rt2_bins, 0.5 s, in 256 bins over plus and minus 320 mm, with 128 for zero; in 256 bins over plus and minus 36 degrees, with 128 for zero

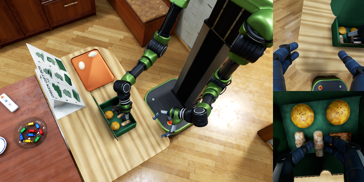R 595 32 56, 17 -1 -99, -2 -100 0, 18, tips 0 -17 144, 12 18 146, -12 18 146. L 478 243 204, 64 -9 -76, -7 -100 6, 89, tips 0 54 146, 12 -53 147, -12 -52 147. Base. Camera 848 448 1319, -30 -36 -88, -85 53 7

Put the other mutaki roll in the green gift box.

0 128 128 124 128 128 128 212 128 125 129 128 131 129 128 131 129 128 128 128 128 128 128 75 128 128 128 128 128 128 128 128 128 128 128 128
